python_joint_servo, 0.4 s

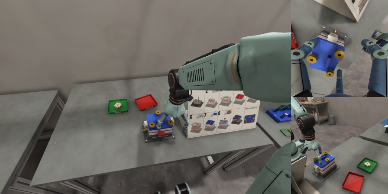R joints 3 -3 122 1 50 -169, 337 -16 132, -1 0 -100, -97 25 1, 123, tips 0 -69 147, 60 35 147, -60 35 147. Torso joints 187. Base. Camera 56 188 619, 69 -19 -70, -27 -96 0
arm.servo_j([0.048, -0.050, 2.138, 0.011, 0.874, -2.947])
arm.gripper.move(0.123)
arm.move_thumb(0.000, -0.069, 0.147)
arm.move_index(0.060, 0.035, 0.147)
arm.move_middle(-0.060, 0.035, 0.147)
torso.move(0.187)
base.move(0.000, 0.000, 0.000)

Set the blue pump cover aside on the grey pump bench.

arm.servo_j([0.041, -0.076, 2.099, 0.011, 0.938, -2.714])
arm.move_thumb(0.000, -0.070, 0.147)
arm.move_index(0.061, 0.035, 0.147)
arm.move_middle(-0.061, 0.035, 0.147)
